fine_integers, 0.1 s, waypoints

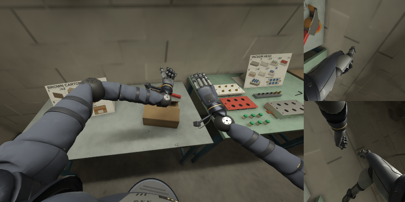R 608 -169 1140, 94 5 -34, 26 56 79, 96, tips 15 -31 112, 21 124 113, 4 124 113, -12 125 109, -29 120 89. L 686 -19 1231, 61 -36 70, -79 -28 54, 0, tips 54 -100 78, 23 -47 59, 5 -47 58, -12 -46 58, -29 -45 69. Base. Head 9 47. Camera 129 13 1512, 67 11 -73, 16 -99 0
60787,-16945,114029,8992,17678,6968,9600,1511,-3063,11156,2084,12422,11254,370,12400,11306,-1228,12480,10949,-2915,12041,8896,68581,-1897,123131,8837,1457,16372,0,5405,-10004,7807,2272,-4736,5908,514,-4662,5821,-1193,-4585,5840,-2899,-4498,6852,0,0,0,1581,8205

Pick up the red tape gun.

58326,-20042,114587,9554,19713,6330,9600,1438,-3147,11235,2085,12455,11200,374,12403,11300,-1222,12483,10944,-2943,12079,8846,68539,-1929,123127,8783,1399,16302,0,5495,-9996,7795,2273,-4847,5694,514,-4762,5521,-1245,-4668,5681,-2899,-4479,6614,-15,0,-6,1487,8191
